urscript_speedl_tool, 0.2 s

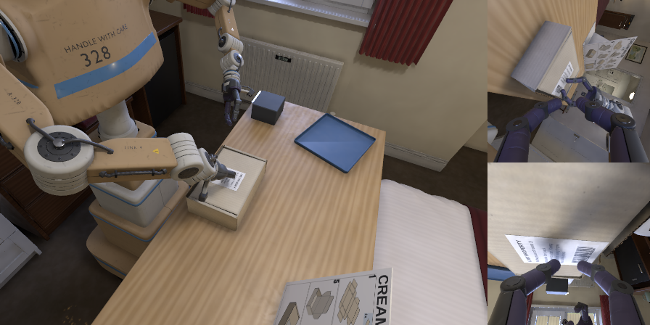R -28 642 552, 19 77 61, -96 1 29, 22, tips 0 -20 146, 0 19 146. L 2 578 727, 5 39 -92, 38 -86 -34, 18, tips 0 18 146, 0 -17 147. Base. Camera 736, 5 73 68, 100 -7 0

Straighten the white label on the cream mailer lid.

speedl(in_tool([0.014, 0.048, 0.025, 0.00, 0.00, 0.00]), a=5) # right
rq_move(210) # right
set_thumb([0.000, 0.000, 0.000]) # right
set_index([0.000, 0.000, 0.000]) # right
speedl(in_tool([0.000, 0.000, 0.000, 0.00, 0.00, 0.00]), a=5) # left
rq_move(218) # left
set_thumb([0.000, 0.000, 0.000]) # left
set_index([0.000, 0.000, 0.000]) # left
set_base([0.000, 0.000, 0.00])
